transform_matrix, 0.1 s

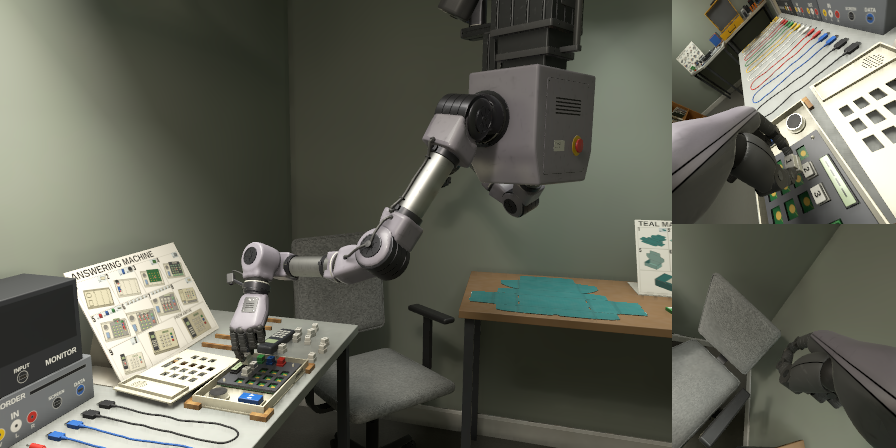R 592 -425 369, 0 0 -100, 100 0 0, 0, tips 33 78 94, 26 110 121, 5 40 64, -11 37 59, -27 36 54. L 361 589 77, 5 -14 -99, 56 -82 14, 6, tips 15 -31 124, 22 -61 125, 5 -44 66, -12 -41 59, -28 -39 53. Base. Camera -632 1177 543, 75 -65 -14, -66 -75 -1
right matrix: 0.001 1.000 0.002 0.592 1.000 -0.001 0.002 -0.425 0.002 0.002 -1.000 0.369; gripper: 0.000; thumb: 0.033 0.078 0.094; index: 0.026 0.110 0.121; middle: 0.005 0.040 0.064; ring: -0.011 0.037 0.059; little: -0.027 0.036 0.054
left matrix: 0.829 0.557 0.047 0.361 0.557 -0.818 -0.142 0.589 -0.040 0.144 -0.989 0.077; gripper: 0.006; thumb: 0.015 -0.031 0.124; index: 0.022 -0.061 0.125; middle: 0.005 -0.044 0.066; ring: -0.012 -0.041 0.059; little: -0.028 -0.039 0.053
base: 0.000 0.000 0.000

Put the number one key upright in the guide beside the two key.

right matrix: 0.001 1.000 0.001 0.592 1.000 -0.001 0.001 -0.425 0.001 0.001 -1.000 0.369; index: 0.027 0.110 0.121
left matrix: 0.725 0.685 0.074 0.356 0.688 -0.713 -0.134 0.608 -0.039 0.148 -0.988 0.073; gripper: 0.000; thumb: 0.016 -0.038 0.122; index: 0.021 -0.055 0.124; ring: -0.011 -0.041 0.060; little: -0.027 -0.039 0.054
